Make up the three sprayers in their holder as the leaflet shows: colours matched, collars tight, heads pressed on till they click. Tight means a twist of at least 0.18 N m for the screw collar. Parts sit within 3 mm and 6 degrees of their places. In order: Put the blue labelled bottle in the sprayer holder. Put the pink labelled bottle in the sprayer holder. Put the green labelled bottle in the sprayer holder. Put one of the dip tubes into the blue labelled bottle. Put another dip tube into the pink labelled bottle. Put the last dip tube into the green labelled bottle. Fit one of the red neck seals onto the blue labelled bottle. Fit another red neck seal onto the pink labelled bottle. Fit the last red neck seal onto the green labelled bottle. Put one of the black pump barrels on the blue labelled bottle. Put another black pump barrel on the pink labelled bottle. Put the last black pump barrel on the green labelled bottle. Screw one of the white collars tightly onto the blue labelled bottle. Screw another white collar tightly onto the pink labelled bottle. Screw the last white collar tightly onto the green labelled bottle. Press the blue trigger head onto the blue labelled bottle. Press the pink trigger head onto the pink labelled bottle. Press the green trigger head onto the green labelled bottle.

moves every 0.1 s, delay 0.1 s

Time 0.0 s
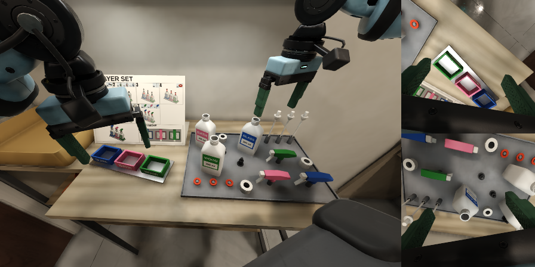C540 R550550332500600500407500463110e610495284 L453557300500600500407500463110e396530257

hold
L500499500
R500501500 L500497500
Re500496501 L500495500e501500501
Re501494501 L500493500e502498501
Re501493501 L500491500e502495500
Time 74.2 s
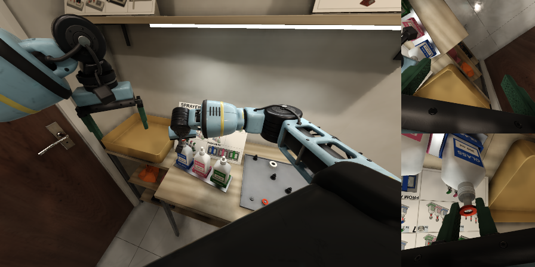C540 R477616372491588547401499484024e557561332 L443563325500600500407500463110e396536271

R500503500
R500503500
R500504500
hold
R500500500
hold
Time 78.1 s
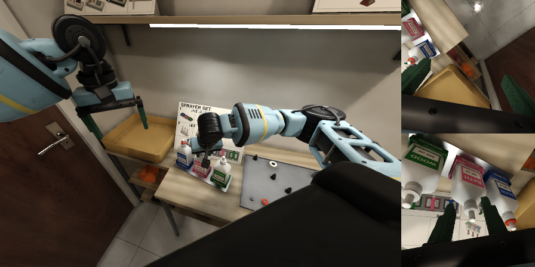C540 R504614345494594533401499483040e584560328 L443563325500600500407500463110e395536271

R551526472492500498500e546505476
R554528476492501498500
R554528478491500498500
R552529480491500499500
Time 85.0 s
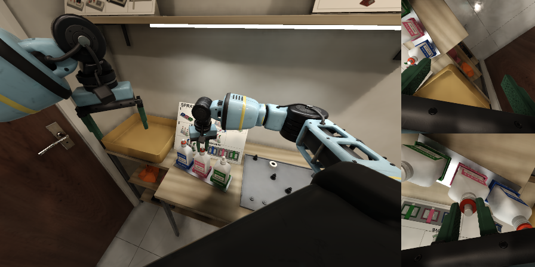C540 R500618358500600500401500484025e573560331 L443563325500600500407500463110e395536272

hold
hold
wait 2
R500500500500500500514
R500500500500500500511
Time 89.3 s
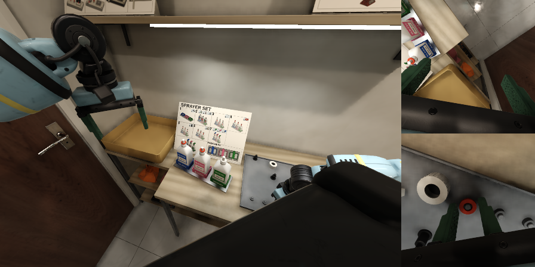C540 R584657311500600500403500475026e635553282 L443563325500600500407500463110e396536271

R500498500
R500490501500500500492
R499479502
R491465505
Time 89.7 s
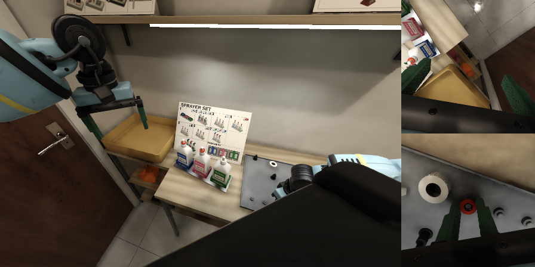C540 R584655312500600500403500475025e635552281 L443563325500600500407500463110e395536271

R481455511
R471454517
R464457522
R458461524
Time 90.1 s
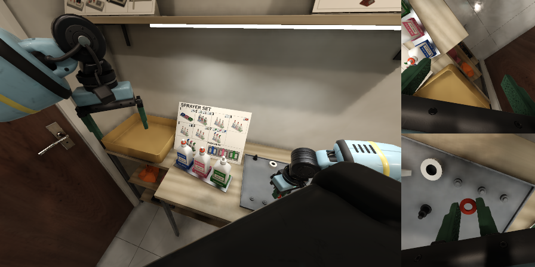C540 R576638316500600500403500475025e636550280 L443563325500600500407500463110e395536272

R454463525
R453465524e474507544
R453466523500500500504e470503544
R452470528
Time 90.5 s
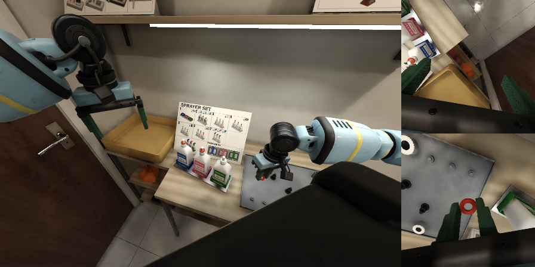C540 R557622326500600499403500475024e627554296 L443563325500600500407500463110e396536271

R450477531
R451485531
R453490527
R463494518
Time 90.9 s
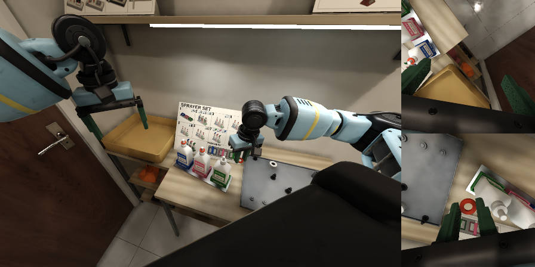C540 R534610341500600499403500475024e604556319 L443563325500600500407500463110e396536271

R475497511
R488499505
hold
R500500501
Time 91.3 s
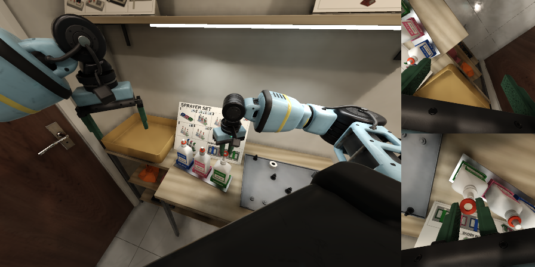C540 R524609345500600499403500475024e598557323 L443563325500600500407500463110e396536271

hold
R500501500
R499503499e500497500
R499505498
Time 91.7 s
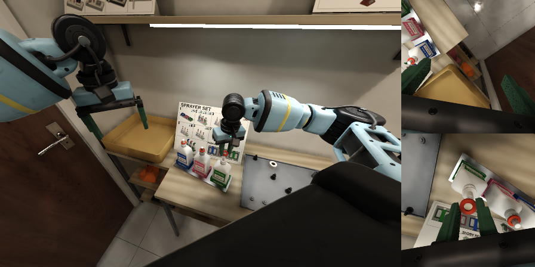C540 R524609345500600500403500475024e598557323 L443563325500600500407500463110e396536271

R499506498
R499507499
R499506500
R500505499
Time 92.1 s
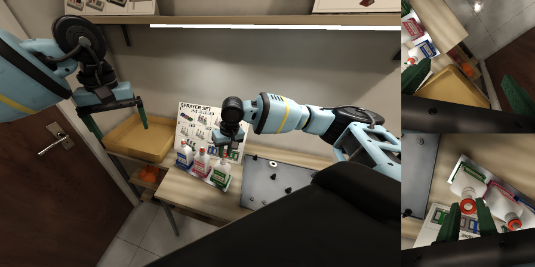C540 R524612345500600500403500475024e597557323 L443563325500600500407500463110e395536271

R500505499
R500504500
R500503500
R500504500
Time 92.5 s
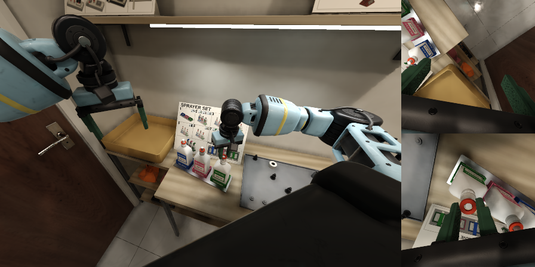C540 R523614345500600500403500475024e597558323 L443563325500600500407500463110e395536272

R500506500
R500499501
hold
hold
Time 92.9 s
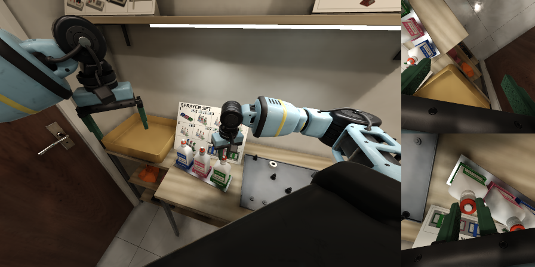C540 R523615344500600500403500475024e597558323 L443563325500600500407500463110e395536271

hold
R500500500
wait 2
R500502499
R500504499
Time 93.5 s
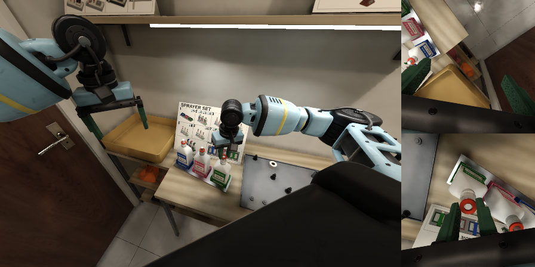C540 R523614344500600500403500475024e597558323 L443563325500600500407500463110e395536271

R500505500
R500505500
R500506500
R500505500
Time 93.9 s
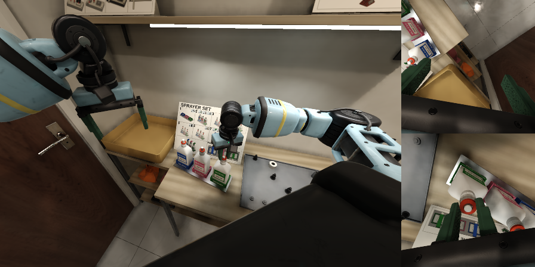C540 R523616344500600500403500475024e597559323 L443563325500600500407500463110e395536271

R500505500
R500504499
hold
R500500500
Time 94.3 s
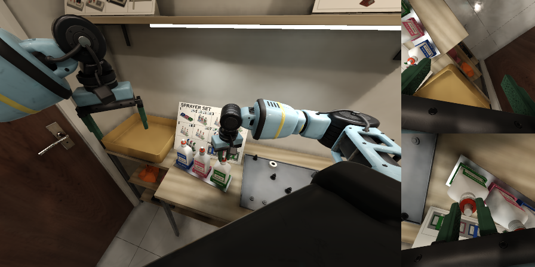C540 R523618344500600500403500475024e597560323 L443563325500600500407500463110e395536271

hold
hold
R500500500500500500515
R500500500500500500512
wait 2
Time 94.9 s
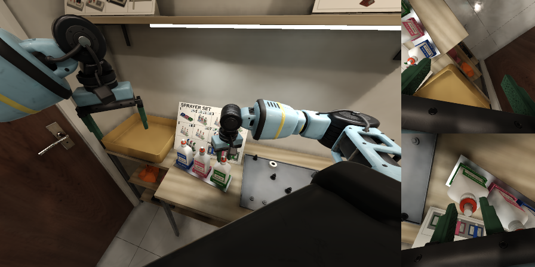C540 R523618344500600500403500475037e597560323 L443563325500600500407500463110e395536271

R500497500
R500488500
R503481503500501500500
R514481510500503500503
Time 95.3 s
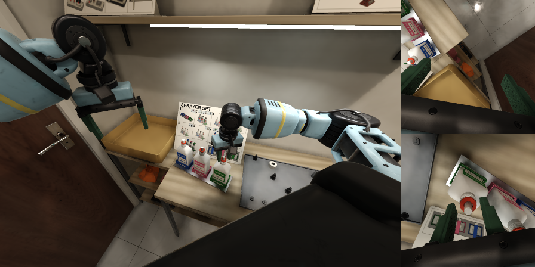C540 R523614344500600500403500475036e598558323 L443563325500600500407500463110e395536271

R527486519500505500500
R539498526500506500497
R547510530500507500500
R549520528500508500500e522500484
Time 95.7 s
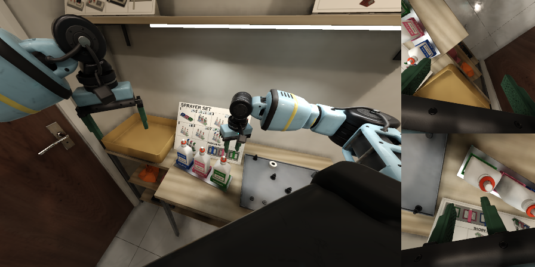C540 R534610352500600500402500481034e604557319 L443563325500600500407500463110e396536271

R547525526500509500500
R545528525500509500500
R543530524501508500500
R542532524501508500500
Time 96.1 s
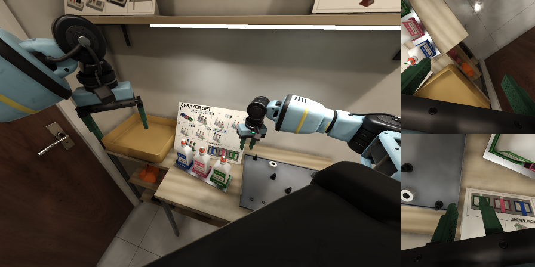C540 R558623365500600499400500496034e613559312 L443563325500600500407500463110e395536271

R541533524500508499500
R536534525500507499500
R530533524501506500500
R520526517501504500500
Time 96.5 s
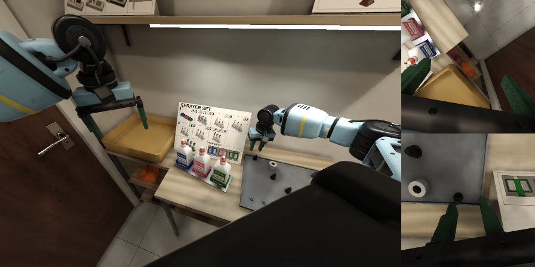C540 R573635375500600499400500506034e613562312 L443563325500600500407500463110e395536271

R511517509
R504508504e497500503
R500502501
hold
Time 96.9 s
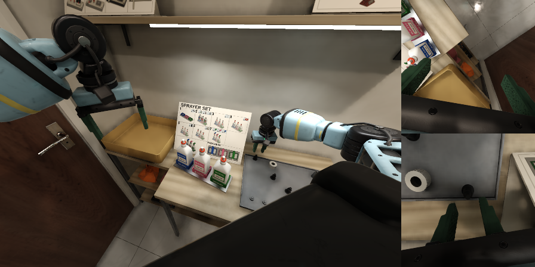C540 R579644379500600499400500510034e610565313 L443563325500600500407500463110e395536271

hold
R500510499
R500520498
R500526499
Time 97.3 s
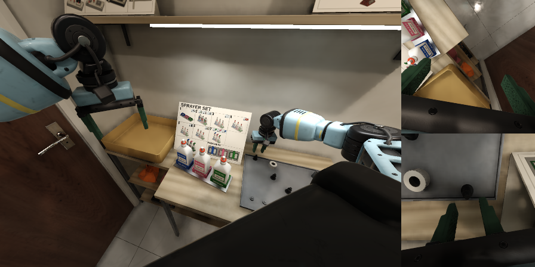C540 R579645379500600500400500510034e610565313 L443563325500600500407500463110e395536271

R500527502
R500522501
R500513500
R500505500
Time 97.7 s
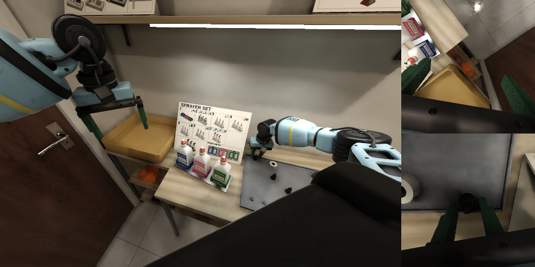C540 R579656379500600499400500510034e607570314 L443563325500600500407500463110e395536271

R500502499
hold
R500500500500500500466
hold
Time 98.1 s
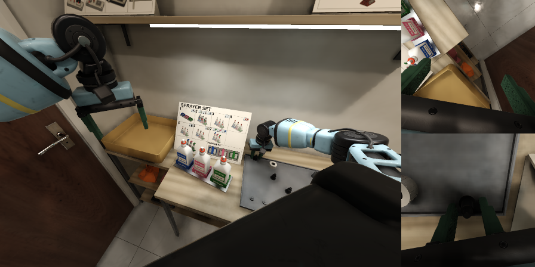C540 R579657379500600500400500510033e607571314 L443563325500600500407500463110e395536271

hold
hold
hold
hold
R500491497
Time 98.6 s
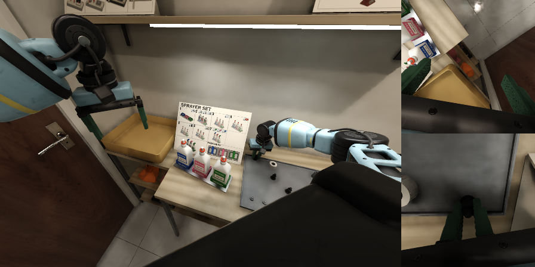C540 R579657379500600500400500510017e607571314 L443563325500600500407500463110e395536271

R500481493
R498468485
R492460478
R477458479
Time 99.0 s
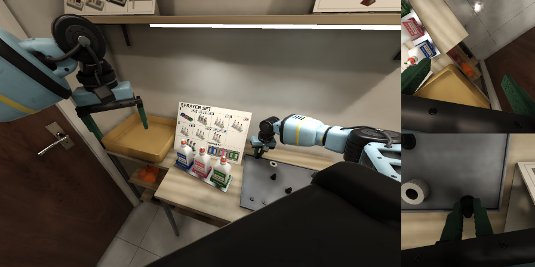C540 R578647374500600500400500510017e612566311 L443563325500600500407500463110e395536271

R461461484e500486502
R451468492
R448474499
R445480502
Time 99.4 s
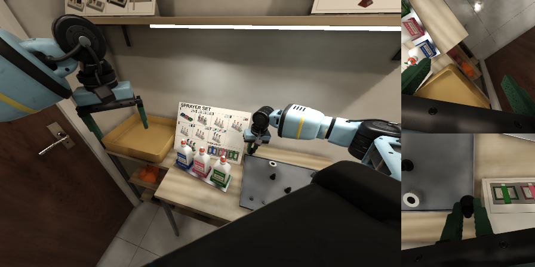C540 R561632369500600500400500510017e613561312 L443563326500600500407500463110e395536272

R443482505
R441484505e462499525
R441486503e459497523
R440485503e456498521
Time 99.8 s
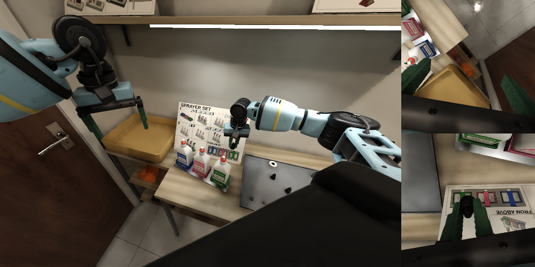C540 R536624371500600500400500510017e598561322 L443563325500600500407500463110e395536271

R439482504e452496519
R441482502
R442480501
R445480500
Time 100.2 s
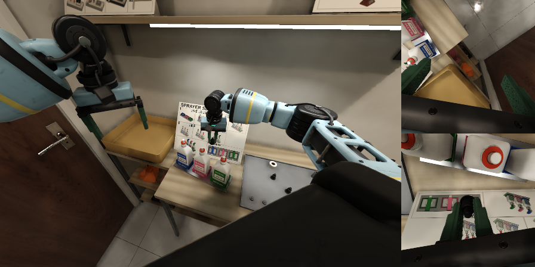C540 R507615372500600499400500510017e572559331 L443563325500600500407500463110e396536271

R446482499
R447483499
R451487498e452489499
R463489498
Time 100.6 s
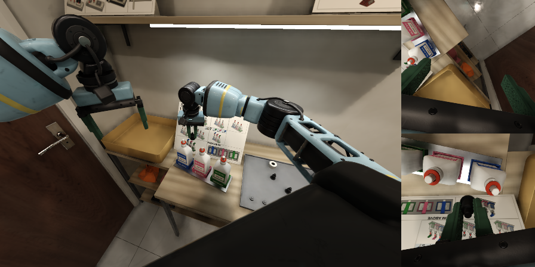C540 R483608371500600499400500510017e550555333 L443563325500600500407500463110e396536271

R478492499
R490496500
hold
R500500500
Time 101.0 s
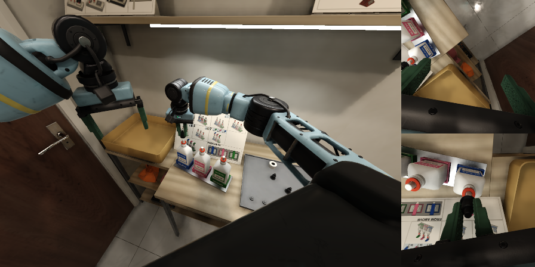C540 R477605371500600500400500510017e544554332 L443563325500600500407500463110e395536271

hold
R500501500
R500507500
R500514501
R500518501
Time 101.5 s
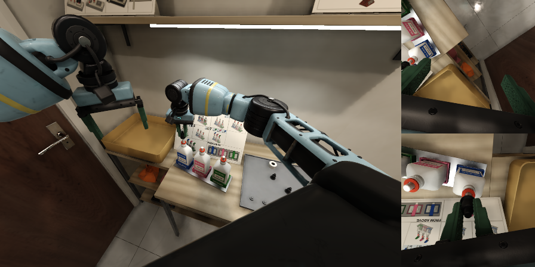C540 R477609371500600500400500510017e543555332 L443563325500600500407500463110e395536271

R499517501
R499514500
R499511499
R500506499
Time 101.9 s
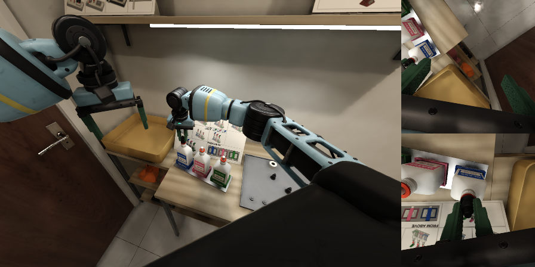C540 R477615371500600500400500510017e543559331 L443563325500600500407500463110e396536271

hold
hold
R500501500
R500501500500500500514
hold
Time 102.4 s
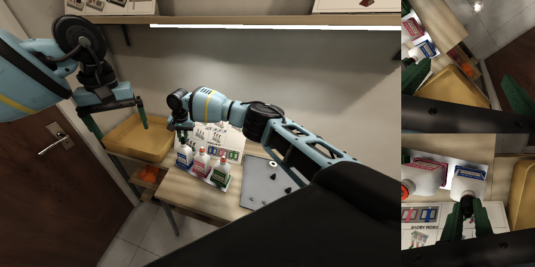C540 R477615371500600500400500510017e543559331 L443563325500600500407500463110e395536271

hold
hold
R500498500
R500490501
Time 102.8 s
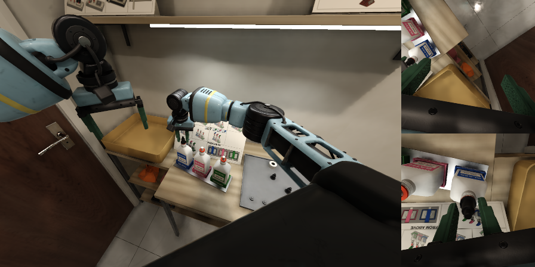C540 R477615371500600500400500510031e543559331 L443563325500600500407500463110e395536271

R501480501500500500503
R506472499
R514470497
R531480493e536489504
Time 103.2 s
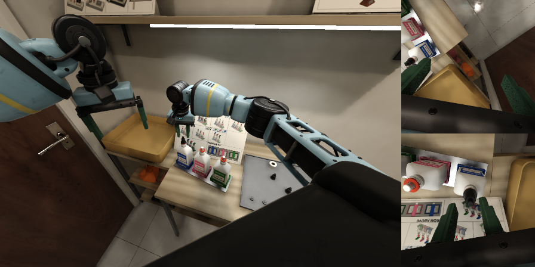C540 R480604371500600500400500510034e547554332 L443563325500600500407500463110e396536271

R547492489e553495503
R556504487
R558513486
R559517486
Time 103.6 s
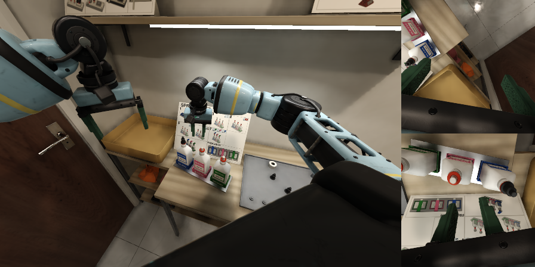C540 R499604366500600501400500510034e565554333 L443564325500600500407500463110e395536272

R558518486
R556522488
R556526490e548505479
R555528490e546503476
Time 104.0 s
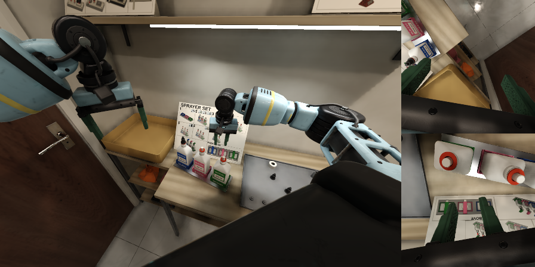C540 R524613361500600500400500510034e590558326 L443563325500600500407500463110e395536272

R554527490
R555528490
R556528491
R556526491
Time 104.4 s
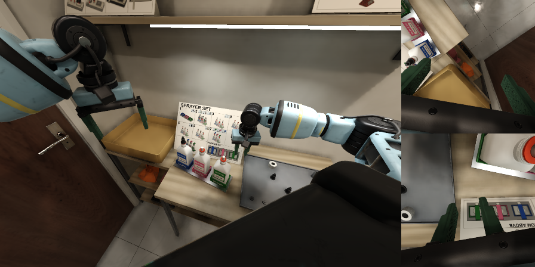C540 R552626356500600500400500510034e614560311 L443563325500600500407500463110e395536272

R555524490
R554524488
R553525487
R551524488
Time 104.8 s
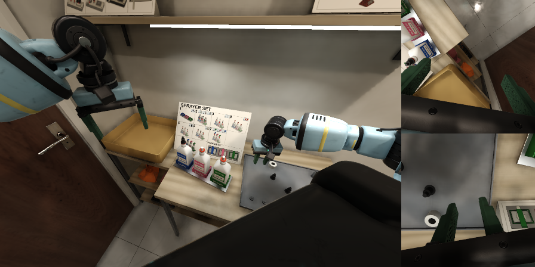C540 R573636352500600500400500510034e624558301 L443563325500600500407500463110e395536271

R548522490
R538517492
R524510495
R511504498
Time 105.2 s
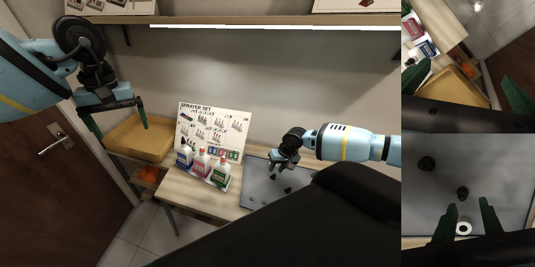C540 R591644347500600500400500510034e630555291 L443563325500600500407500463110e395536272

hold
hold
hold
R500509500
R499519500
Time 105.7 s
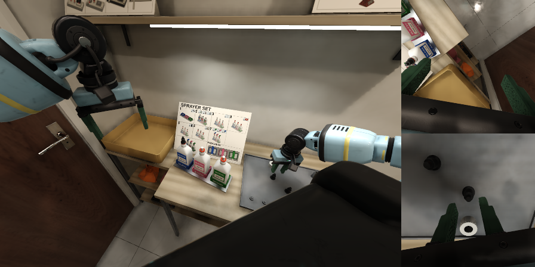C540 R593645347500600500400500510034e631555290 L443563325500600500407500463110e395536271

R499525500
R500525500
R500520500
R499513500
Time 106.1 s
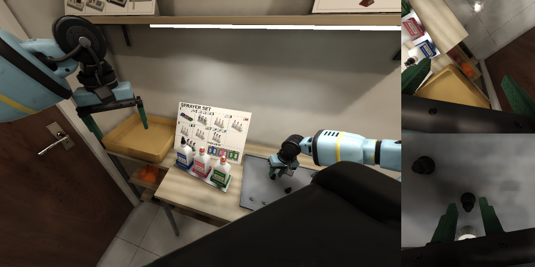C540 R593655347500600500400500510034e629558293 L443563325500600500407500463110e395536271

R500506501
hold
hold
R499500499500500500466
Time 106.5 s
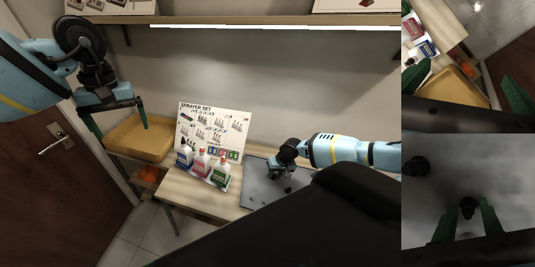C540 R593658347500600500400500510034e628560294 L443563325500600500407500463110e395536271

hold
R500500500
hold
hold
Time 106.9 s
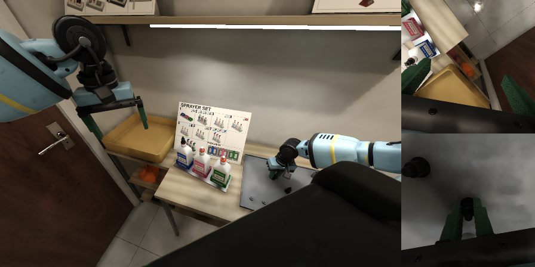C540 R593658347500600500400500510017e628560294 L443563325500600500407500463110e395536272

hold
R498488501
R494476501
R482466502
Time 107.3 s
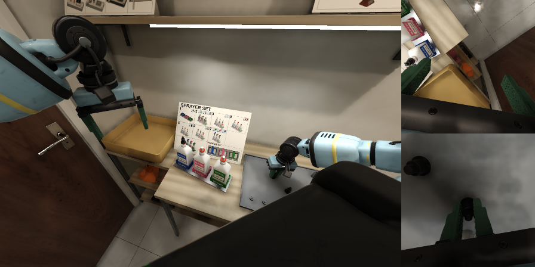C540 R592655348500600500400500510017e628559294 L443563325500600500407500463110e395536271

R466461503
R452463504e490499516
R443468505e483502525
R440471507
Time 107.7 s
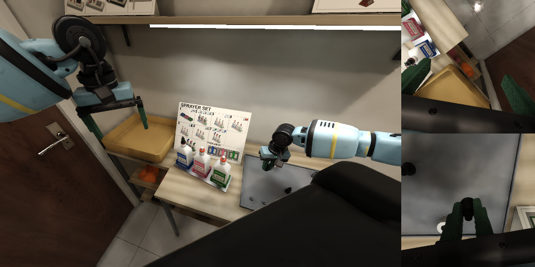C540 R576639349500600500400500510017e627557296 L443563325500600500407500463110e395536271

R438473508
R438475507
R437476507
R438476509
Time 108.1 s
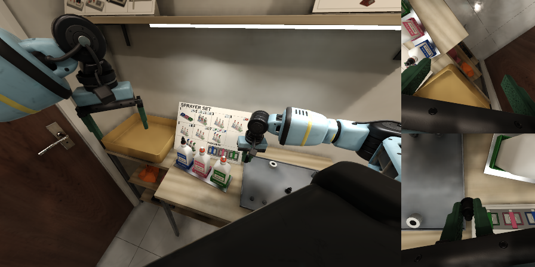C540 R545626352500600500400500510017e611560313 L443563325500600500407500463110e395536271

R439474510e453497532
R439472510e451493529
R440471509e449492526
R444475506e451493521
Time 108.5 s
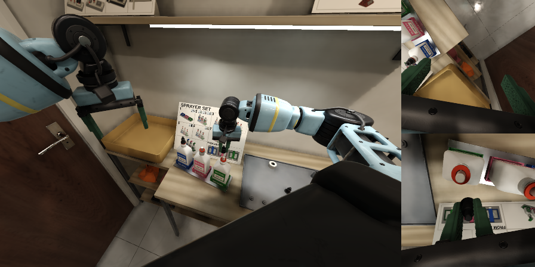C540 R518614357500600500400500510017e589559327 L443563325500600500407500463110e395536272

R450477505e455492515
R462483503
R474491502
R487497502
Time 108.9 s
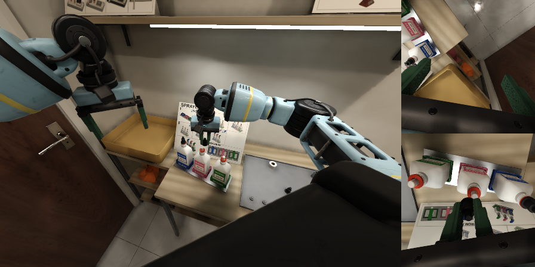C540 R501606358500600500400500510017e573556332 L443563325500600500407500463110e396536272

hold
hold
R500500500
hold
